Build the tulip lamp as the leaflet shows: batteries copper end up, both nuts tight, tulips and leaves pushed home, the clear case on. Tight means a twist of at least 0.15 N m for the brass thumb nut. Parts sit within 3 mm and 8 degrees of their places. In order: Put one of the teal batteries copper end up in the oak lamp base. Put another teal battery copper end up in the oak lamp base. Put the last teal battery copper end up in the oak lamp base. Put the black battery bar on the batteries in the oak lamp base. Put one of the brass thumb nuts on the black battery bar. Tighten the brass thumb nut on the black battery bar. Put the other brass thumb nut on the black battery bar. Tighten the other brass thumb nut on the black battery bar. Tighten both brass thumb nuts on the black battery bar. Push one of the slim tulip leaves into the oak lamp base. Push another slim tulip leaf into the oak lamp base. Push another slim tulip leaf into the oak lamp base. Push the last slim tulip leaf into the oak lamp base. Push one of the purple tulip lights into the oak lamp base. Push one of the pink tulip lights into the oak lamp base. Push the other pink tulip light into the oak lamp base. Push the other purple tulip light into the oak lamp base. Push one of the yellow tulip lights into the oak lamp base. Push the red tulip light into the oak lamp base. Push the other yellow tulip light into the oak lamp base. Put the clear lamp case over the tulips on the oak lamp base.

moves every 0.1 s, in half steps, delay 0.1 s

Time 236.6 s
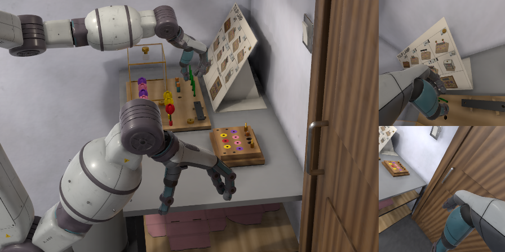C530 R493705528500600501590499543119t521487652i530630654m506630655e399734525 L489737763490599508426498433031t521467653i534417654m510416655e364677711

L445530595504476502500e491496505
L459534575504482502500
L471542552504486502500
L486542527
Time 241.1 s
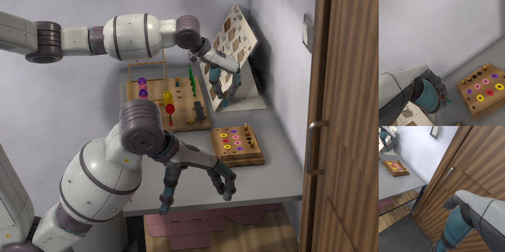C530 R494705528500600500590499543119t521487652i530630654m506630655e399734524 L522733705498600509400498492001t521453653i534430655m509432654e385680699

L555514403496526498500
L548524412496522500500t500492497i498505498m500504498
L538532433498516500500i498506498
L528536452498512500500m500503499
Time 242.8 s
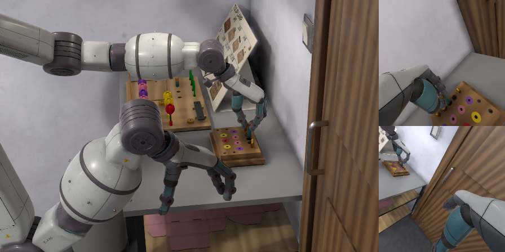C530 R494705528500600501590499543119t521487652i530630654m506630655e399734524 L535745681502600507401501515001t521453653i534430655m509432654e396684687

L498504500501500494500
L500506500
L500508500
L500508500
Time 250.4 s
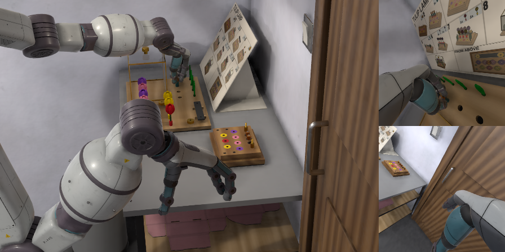C530 R494705528500600500590499543119t521487652i530630654m506630655e399734524 L477755793486599507448499414004t521455653i534431655m509430654e376676706

L501458492500504500500
L502452476498506500500t501488496
L508452453498510500500t501490497i498505498
L514458429498514500500t501489497i498506498e456504516
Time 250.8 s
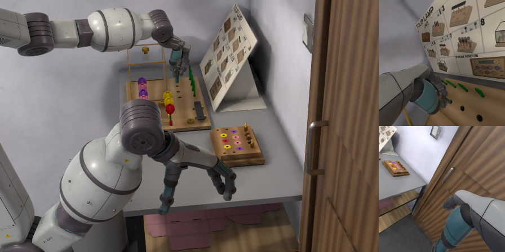C530 R494705528500600501590499543119t521487652i530630654m506630655e399734525 L478746788487599508445499417002t521453653i534431654m509430654e369676709

L525462406498520500500e459508512
L530466390498522500500e465510507
L535472381496526500500
L539476379496528500500
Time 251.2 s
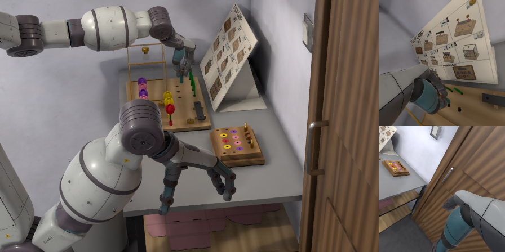C530 R494705528500600501590499543119t521487652i530630654m506630655e399734525 L484738767488599509432499426002t521453653i534431654m509430654e361678711

L543480379496530498500
L545484380496530498500
L549488382494530499500e515508489
L553490382494532499500e523504488
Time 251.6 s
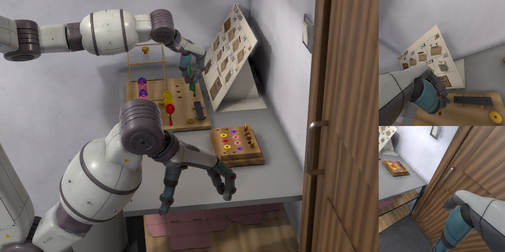C530 R493705528500600500590499543119t521487652i530630654m506630655e399734524 L493735742492599510418499442002t521453653i534431654m509430654e362681709

L555490384496532498500e530506485
L557492385496532498500e536508479
L561494385496532500500t501490497i499505498e544510476
L562494389496532500500t501492497m500504498e551508472
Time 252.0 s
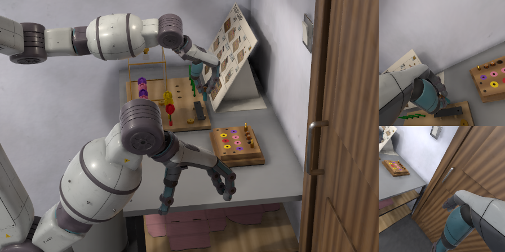C530 R493705528500600500590499543119t521487652i530630654m506630655e399734524 L506733718495599510407499463002t521453653i534431654m509430654e369683705

L566500389496530500500t501492498e555508467
L568500392496528498500e560504463
L570506392496528498500i499504499e564502460
L571510398496526498500t501491497
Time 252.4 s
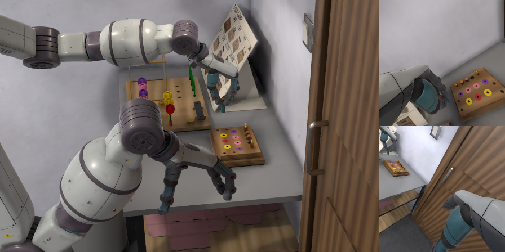C530 R494705528500600500590499543119t521487652i530630654m506630655e399734524 L520733695497600508401499483002t521453653i534431654m509430654e382684698

L569514406496524500500t501490496i499505498
L566520418498520500500t501489496i498506498m499505498
L554528435498516498500t501488496m499506498
L538536453498512498500
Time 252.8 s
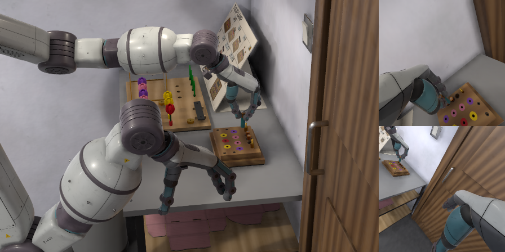C530 R494705528500600500590500543119t521487652i530630654m506630655e399734524 L534738677498600507400498499002t521453653i534431655m509430654e395684687

L520536476
L509530491500504498500
L500520500
L500510502t501491497i499506498m500504498
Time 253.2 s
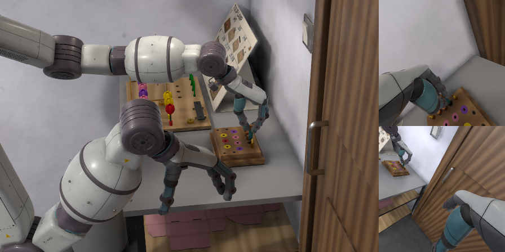C530 R494705528500600500590499543119t521487652i530630654m506630655e399734524 L536744674499600506400499502002t521453653i533431655m509430654e398685684

Lt501493498i499505498
hold
hold
hold
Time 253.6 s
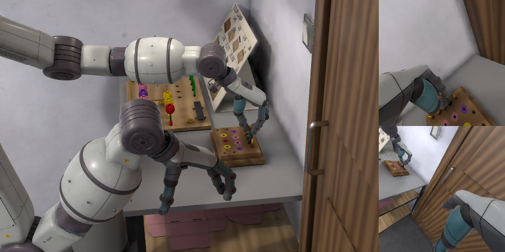C530 R494705528500600501590499543119t521487652i530630654m506630655e399734524 L537744674499600506400499502002t521453653i534431654m509430654e398686683

hold
L498502500
L498504498500500496500
L496506498503500494500
L496508500503500492500
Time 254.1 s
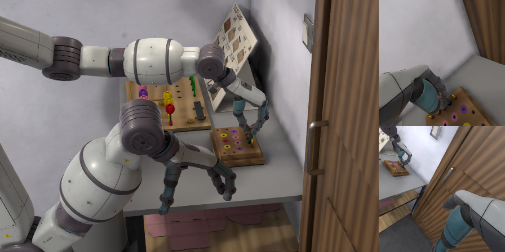C530 R494705528500600501590499543119t521487652i530630654m506630655e399734524 L536745674501600507400501502002t521453653i534431654m509430654e396687684

L498508502503500494500
L498508502
L500506500
L500508500
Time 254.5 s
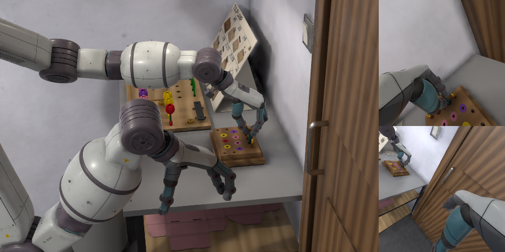C530 R494705528500600501590499543119t521487652i530630654m506630655e399734525 L536747674504600508400504502002t521453653i534431654m509430654e395688684

L500508500
L500508500
L500508500
L500510500
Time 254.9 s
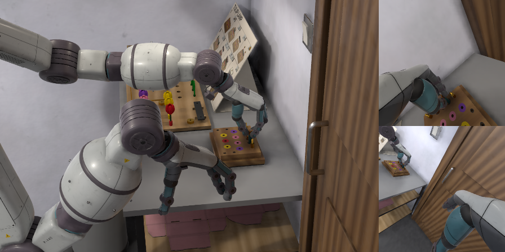C530 R494705528500600501590499543119t521487652i530630654m506630655e399734524 L536749674504600508400504502002t521453653i534431654m509430654e395689683

L500510500
L500510500
L500510500
L500508500
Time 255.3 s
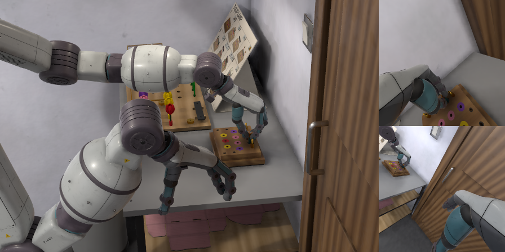C530 R494705528500600501590499543119t521487652i530630654m506630655e399734524 L536751674504600508400504502002t521453653i534431654m509430654e395689683

L500508500
L500510498
L500510498
L500510500
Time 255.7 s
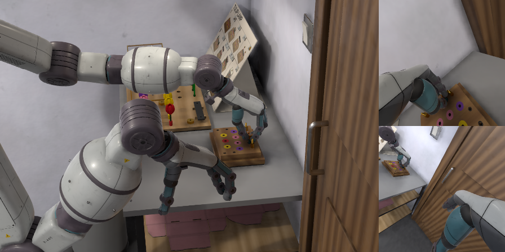C530 R494705528500600500590499543119t521487652i530630654m506630655e399734524 L536753674504600508400504502002t521453653i534431654m509430654e395690682

L500506500
hold
hold
hold
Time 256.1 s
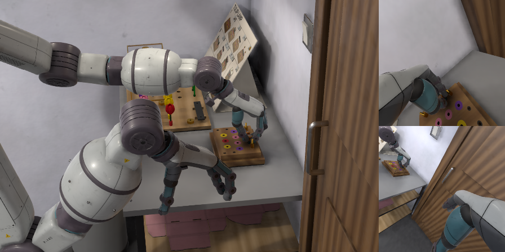C530 R494705528500600501590499543119t521487652i530630654m506630655e399734524 L536753674504600508400504502002t521453653i534431654m509430654e395690682

L500502500t501495498i499502499m500501499
Lt500505500i500492500m500492500
Lt500517501i500486501m500487500
L500498500t500522501i501481501m500481501
Li500484500m500485500
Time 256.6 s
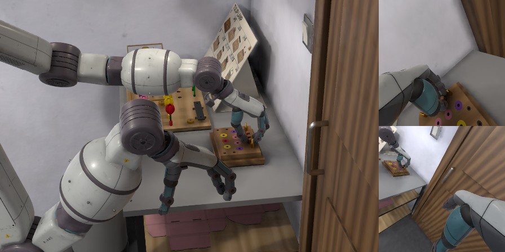C530 R494705528500600501590499543119t521487652i530630654m506630655e399734524 L536754674504600508400504502028t521467654i534418655m509418654e395690682

Lm500491500
Lt500502500
L500496500i500499500
L500488500
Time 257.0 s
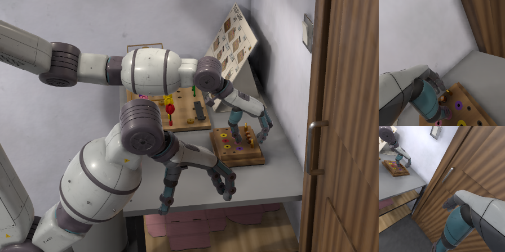C530 R494705528500600501590499543119t521487652i530630654m506630655e399734524 L536753674504600508400504502045t521475653i534409655m509409654e395690682

L500476500
L498462504e496486520
L493450511e492482525
L481450530500498500500e481482534
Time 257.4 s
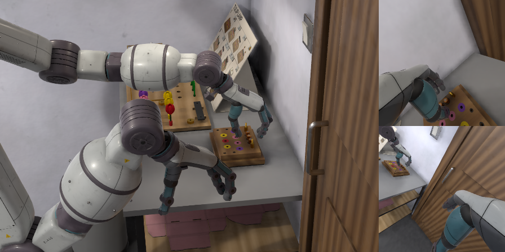C530 R494705528500600501590499543119t521487652i530630654m506630655e399734524 L535746675504600509400504502045t521475654i534409655m509409654e394688685

L470454547498496500500
L453468574496496502500
L444476589496496502500
L437484603496494500500
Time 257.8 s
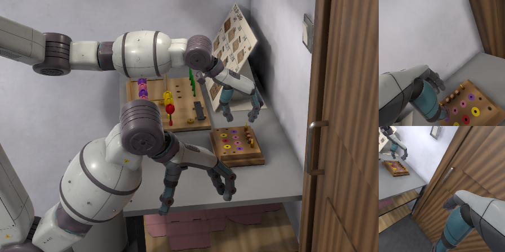C530 R494705528500600501590499543119t521487652i530630654m506630655e399734525 L526738689504600507400504499045t521475654i534409655m509409654e385685695

L434496605494494499500
L432506606494494501500
L434510607496494502500
L434516607496494502500e440486539
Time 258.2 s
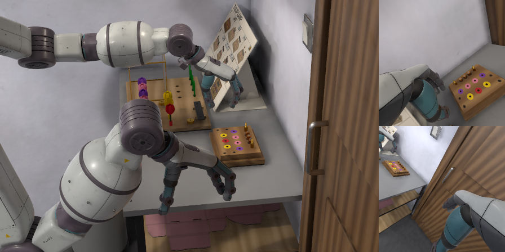C530 R494705528500600501590499543119t521487652i530630654m506630655e399734525 L512738711504600504400504495045t521475654i534409655m509409654e371684704

L436526605496494500500e445486533
L441532595496494500500
L448540582496494500500
L462550561
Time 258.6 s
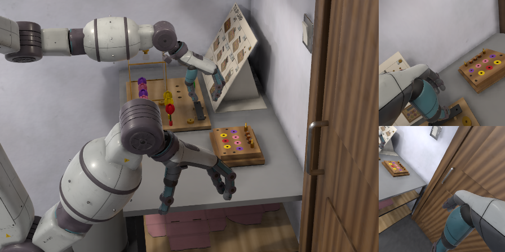C530 R493705528500600501590499543119t521487652i530630654m506630655e399734525 L500745730504600501401504491045t521475654i534409655m509409654e361682709

L476550542
L488542519500498500500
L495534508
L500520502
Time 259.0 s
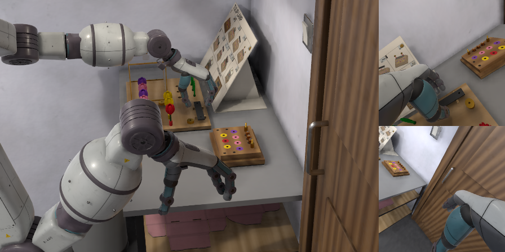C530 R494705528500600501590499543119t521487652i530630654m506630655e399734524 L496754736504600500401504489045t521475654i534409655m509409654e360684708

L500510500
hold
hold
hold
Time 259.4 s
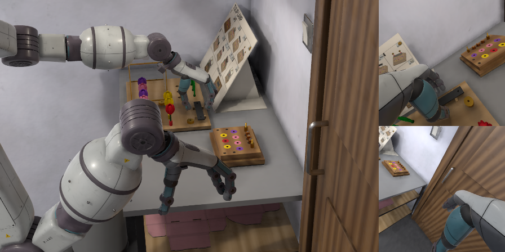C530 R494705528500600501590499543119t521487652i530630654m506630655e399734524 L496755736504600501401504489045t521475654i534409655m509409654e360684707

L500506500t500497500i500502500m500501500
L502512500t500494500i500505500m500504500
L502518500500500502500t500494500i500505500
L502518500t500494500i500505500m500504500
L500514500t500495500i500505500m500504500
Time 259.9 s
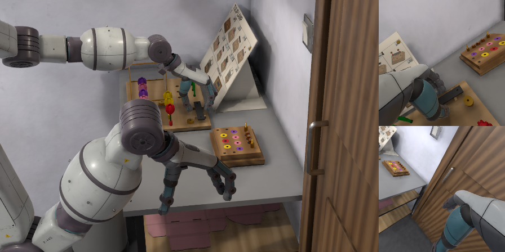C530 R493705528500600500590499543119t521487652i530630654m506630655e399734524 L497758736503600501401503489036t521469654i534414655m509413654e361685706

L498510500t500495500i500505500m500504500
L500504500t500496500i500505500m500504500
L500502500t500495500i500505500m500504500
Lt500495500i500505500m500504500
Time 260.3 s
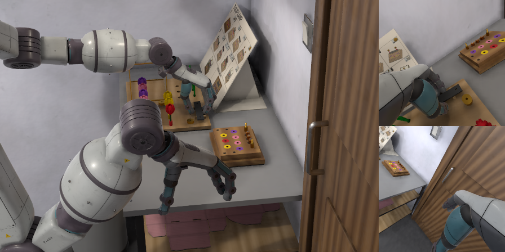C530 R493705528500600501590499543119t521487652i530630654m506630655e399734524 L497760736503600501401503489025t522464654i534419655m509417654e361686706

Lt500495500i500505500m500504501
Lt500500499i500500499m500504500
L500500500t500495498i499503499m500501499
L500488500t501489497i499505498m500502498
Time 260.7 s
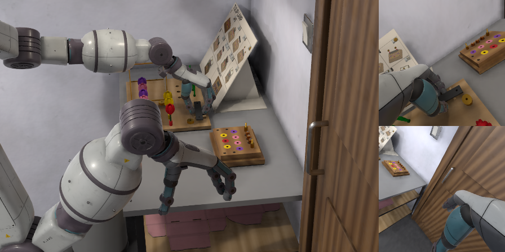C530 R494705528500600501590499543119t521487652i530630654m506630655e399734524 L497760736503600501401503489022t521463654i534422655m509421655e361686706

L502472498t501484496i499508499m500504498
L507454491t502484496i499508498
L514444477t502486496m500506498
L532438455
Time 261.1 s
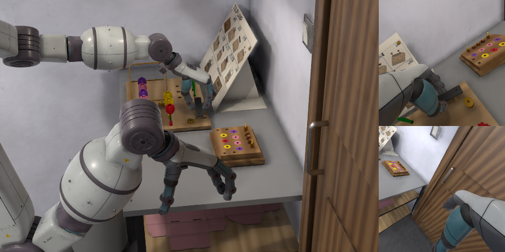C530 R494705528500600501590499543119t521487652i530630654m506630655e399734524 L497753735503600501401503489019t521460653i534422655m509420654e360684708

L548438432e528488499
L560448413e543494488
L567456404e554500479
L571464398e561504469
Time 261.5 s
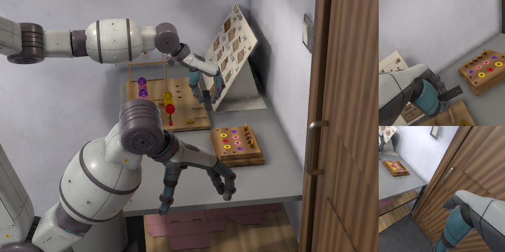C530 R494705528500600500590499543119t521487652i530630654m506630655e399734524 L508741720503600501401503489019t521460653i534422655m509420654e369683705

L572472396e566504464
L572478396e568506458
L572486396e571506452
L567502402e567508450
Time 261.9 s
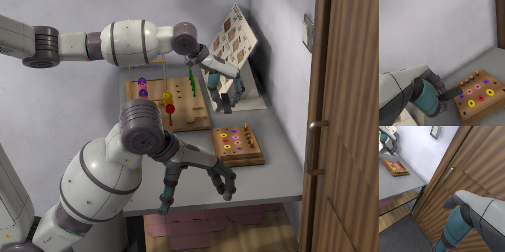C530 R494705528500600500590499543119t521487652i530630654m506630655e399734524 L523735699503600501401503489019t521460653i534422655m509420654e383684697

L560512415e559508451
L546528436
L530540455
L514540477
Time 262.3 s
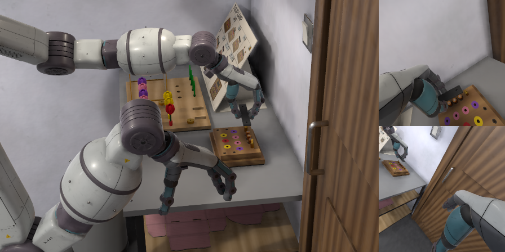C530 R494705528500600500590500543119t521487652i530630654m506630655e399734524 L534740682502600501401502489019t521460653i534422655m509420654e394686687

L505532492
L500522500
hold
L500504500
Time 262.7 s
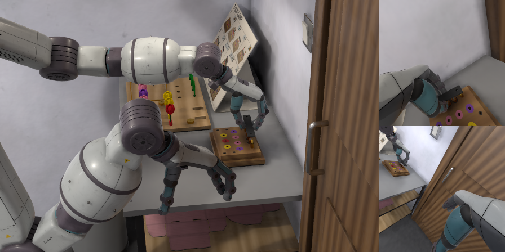C530 R494705528500600500590499543119t521487652i530630654m506630655e399734524 L536746680503600501401503489019t521460653i534422655m509420654e394687685

hold
hold
hold
hold
L500500500498498498500
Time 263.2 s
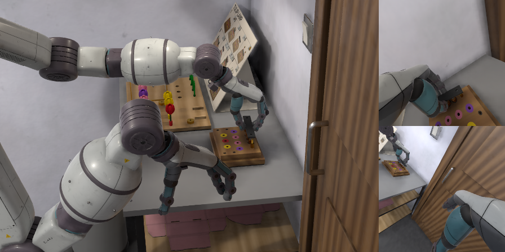C530 R494705528500600501590499543119t521487652i530630654m506630655e399734524 L536746680503600501401503489019t521460653i534422655m509420654e394687685

L498504500498494496500
L498508500498492496500
L500508500500492496500
L500506498500494496500
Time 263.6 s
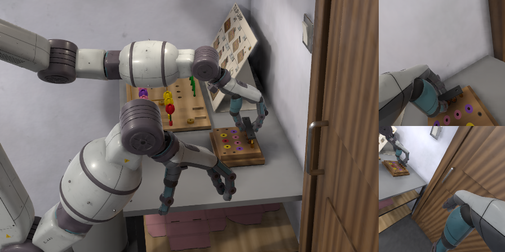C530 R493705528500600501590499543119t521487652i530630654m506630655e399734524 L536747681506600500401506484019t521460653i534422655m509420654e393689685

L500508498500496498500
L500508500
L500506500
L500508500
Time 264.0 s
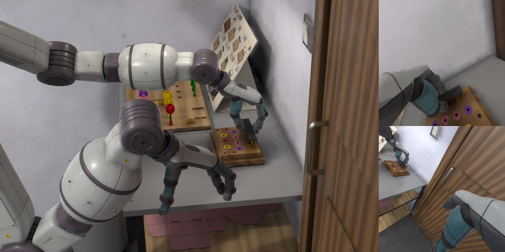C530 R494705528500600501590499543119t521487652i530630654m506630655e399734524 L536748680507600500402507483019t521460653i534422655m509420654e392690684

L500510500
L500510500
L500510500
L500510500
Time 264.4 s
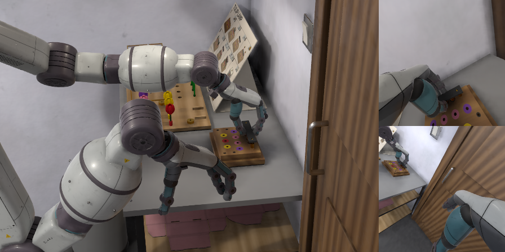C530 R494705528500600501590499543119t521487652i530630654m506630655e399734524 L536751680506600500402506483019t521460653i534422655m509420654e392691683

L500508500
L500508500
L500506500t503487496m499507497
L500506500
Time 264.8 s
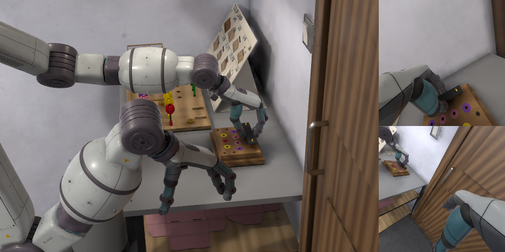C530 R494705528500600501590499543119t521487652i530630654m506630655e399734524 L536752680507600500402506483019t521461653i534422655m509420654e392691683

L500506500
hold
hold
L500500500
